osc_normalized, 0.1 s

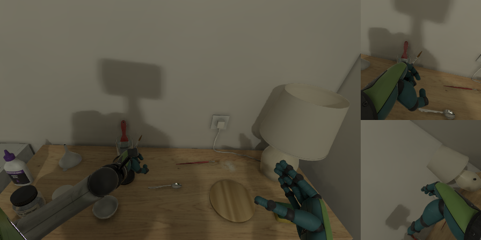R 499 -122 350, -2 98 17, 99 0 14, 96, tips 15 -12 123, 21 106 124, 4 106 125, -13 107 122, -28 104 102. L 445 270 131, 72 -16 -68, -29 -95 -8, 14, tips 17 -26 106, 17 -67 108, 7 -43 74, -10 -40 66, -21 -39 60. Camera 162 -132 662, 63 55 -55, 69 -72 8

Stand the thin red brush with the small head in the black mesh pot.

[0.000, 0.000, 0.000, 0.000, 0.000, 0.000, -1.00, 0.000, 0.000, 0.000, 0.000, 0.000, 0.000, 0.000, 0.000, 0.000, 0.000, 0.000, 0.000, 0.000, 0.000, 0.000, 0.104, -0.079, -0.046, 0.055, 0.087, -0.040, 0.71, 0.000, 0.000, 0.000, 0.000, 0.000, 0.000, 0.000, 0.000, 0.000, 0.000, 0.000, 0.000, 0.000, 0.000, 0.000]
